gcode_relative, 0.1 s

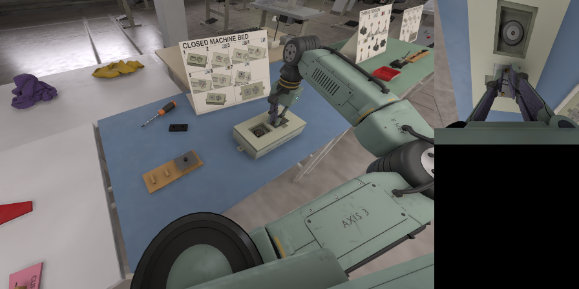R 629 -345 79, 0 0 -100, 89 46 0, 13. Base. Head -13 51. Camera 230 -18 492, 62 -15 -77, -23 -97 0

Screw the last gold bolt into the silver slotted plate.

G91 G1 X1.3 Y0.2 Z-0.1 A0.0 B0.0 C11.9 S13.0
